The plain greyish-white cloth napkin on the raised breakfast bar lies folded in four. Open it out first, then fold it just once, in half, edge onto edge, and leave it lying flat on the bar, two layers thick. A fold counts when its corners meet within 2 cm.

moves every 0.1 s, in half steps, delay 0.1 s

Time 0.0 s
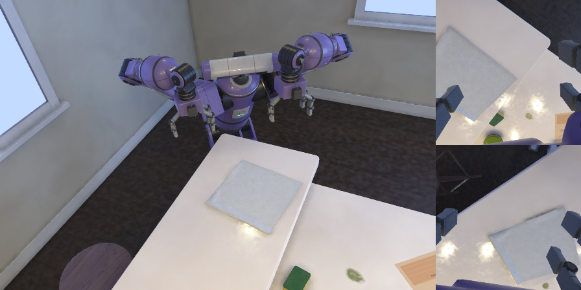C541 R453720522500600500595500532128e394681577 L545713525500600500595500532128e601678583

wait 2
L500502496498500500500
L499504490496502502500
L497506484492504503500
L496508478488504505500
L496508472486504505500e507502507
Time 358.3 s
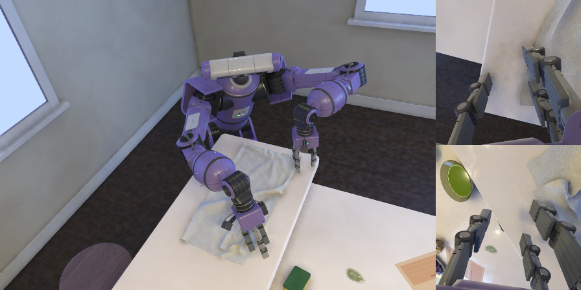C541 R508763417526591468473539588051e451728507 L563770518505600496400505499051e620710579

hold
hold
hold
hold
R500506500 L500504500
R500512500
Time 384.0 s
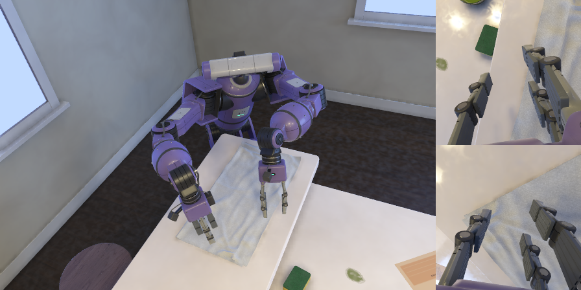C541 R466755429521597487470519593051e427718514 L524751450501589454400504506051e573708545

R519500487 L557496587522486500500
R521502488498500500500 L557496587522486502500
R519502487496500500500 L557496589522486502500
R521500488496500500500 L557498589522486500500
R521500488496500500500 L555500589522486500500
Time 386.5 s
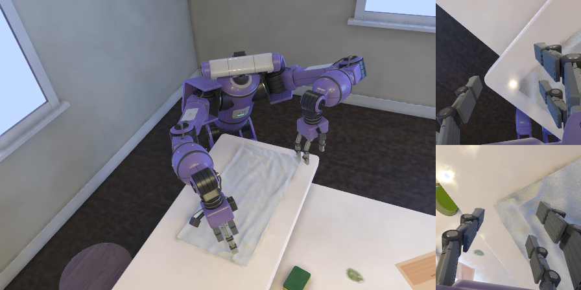C541 R483753419523595480471527592079e445717510 L570755517506600499412505453090e619704582

R487466517506500502537 L533494513502466502500
R489468517506500502500 L533498515502466502500
R489472517506498502500 L527500516502466504500e514496529
R488474519 L523504516502466506500
R486476519504500500500 L521504518500466506500
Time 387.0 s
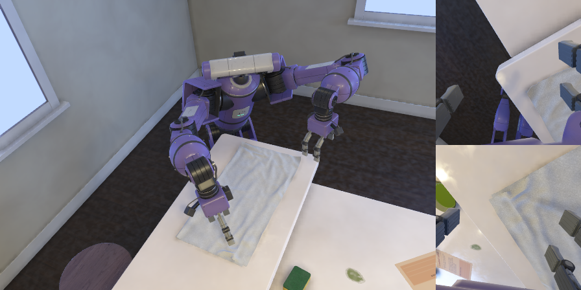C541 R480743424521596484470522593128e445711511 L579753521502600502434503425128e623703590

R484476519506500502500 L520506520502468506500
R486476521506500502500 L520506520501468508500
R488476521506500502500 L523506518501466508500
R486478519506500500500 L519506518502468506500
R489478517506500500500 L517504517502470506500
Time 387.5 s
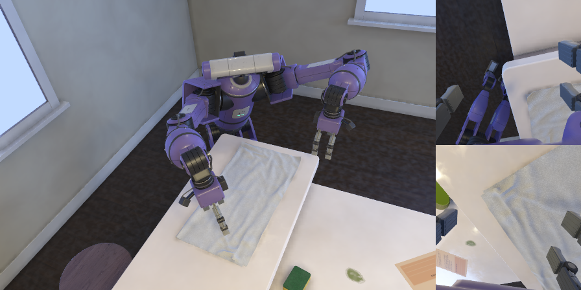C541 R476737429520597488470518594128e444708512 L584755525496600503458500409128e627705597

R491482513 L515504515502474506500
R495486512502498502500 L513504511502480504500
R495492510 L507504507502486504500
R496494506502500500500 L504502504500492502500
L502500502500496500500
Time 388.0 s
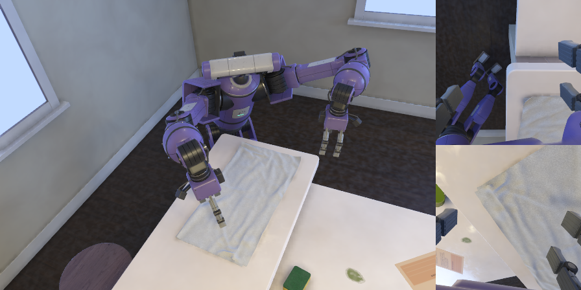C541 R474733433519598491469515594128e443706513 L588756529490599502479500402128e630706603

hold
hold
hold
hold
hold
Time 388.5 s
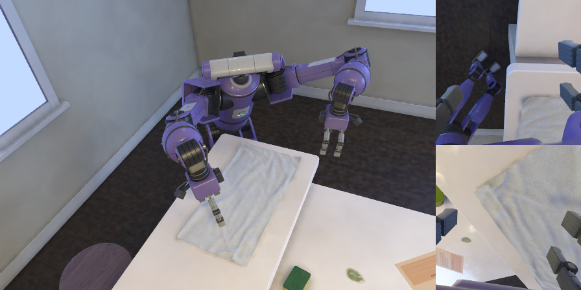C541 R474732433519598492470514594128e443706513 L588756529490599502480500402128e630706603

hold
hold
hold
hold
hold
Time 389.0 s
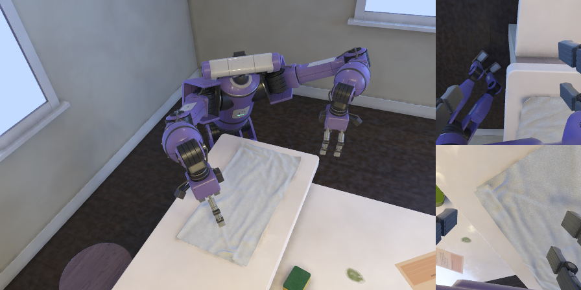C541 R474732433519598492470514594128e443706513 L588756529490599502480500402128e630706603

done
